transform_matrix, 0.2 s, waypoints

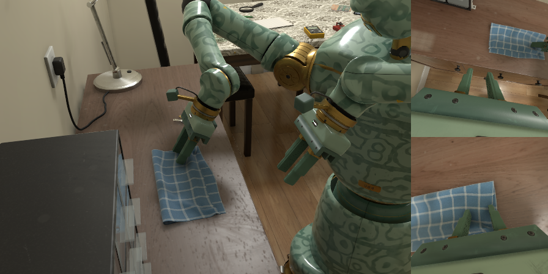R 479 -397 817, 39 -34 -86, -65 -76 0, 40. L 523 -88 920, 40 -41 -82, -72 -69 -1, 31. Camera 1085 145 1388, -67 -51 -54, -58 81 -4
right matrix: 0.652 -0.651 0.389 0.479 -0.556 -0.759 -0.338 -0.397 0.516 0.004 -0.857 0.817; gripper: 0.040
left matrix: 0.565 -0.723 0.398 0.523 -0.596 -0.691 -0.410 -0.088 0.571 -0.006 -0.821 0.920; gripper: 0.031

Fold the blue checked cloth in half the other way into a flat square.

right matrix: 0.657 -0.651 0.381 0.481 -0.564 -0.759 -0.325 -0.396 0.501 -0.001 -0.865 0.812; gripper: 0.030
left matrix: 0.565 -0.723 0.397 0.524 -0.596 -0.691 -0.409 -0.089 0.570 -0.005 -0.821 0.920
